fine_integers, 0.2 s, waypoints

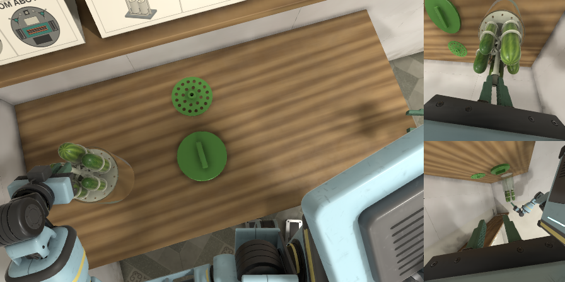R 401 -188 268, 7 99 -14, -100 7 0, 38. L 266 691 375, 53 3 -85, -7 100 0, 11. Base. Camera 184 353 1118, 19 0 -98, 0 -100 0
40051,-18772,26818,-12569,13438,10914,3758,26560,69099,37486,-848,25845,216,1100,0,0,0

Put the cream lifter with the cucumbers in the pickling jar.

40035,-18834,26815,-12564,13433,10916,3758,26451,68991,36780,-815,25755,324,0,-10,-5,0
